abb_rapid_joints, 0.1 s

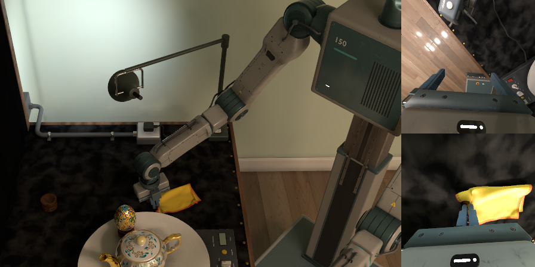R joints 11 22 66 24 -87 -77, 482 -448 16, -13 5 -99, -92 37 14, 3. L joints 43 0 59 0 -102 0, 723 240 237, 0 0 -100, 0 -100 0, 110. Torso joints 937. Camera 1374 432 1543, -57 -45 -69, -66 75 6
T_ROB_R: MoveAbsJ [11.1,22.4,66.4,24.0,-87.0,-77.0], vmax, fine, tool0;
T_ROB_R: g_MoveTo 3.0;
T_ROB_L: MoveAbsJ [43.1,0.0,58.9,-0.1,-102.0,0.1], vmax, fine, tool0;
T_ROB_L: g_MoveTo 110.0;
Set_torso [937.2];

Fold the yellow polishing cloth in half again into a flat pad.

T_ROB_R: MoveAbsJ [11.2,22.3,66.5,23.9,-87.3,-76.9], vmax, fine, tool0;
T_ROB_R: g_MoveTo 20.0;
T_ROB_L: MoveAbsJ [43.3,0.0,58.4,-0.1,-101.8,0.1], vmax, fine, tool0;
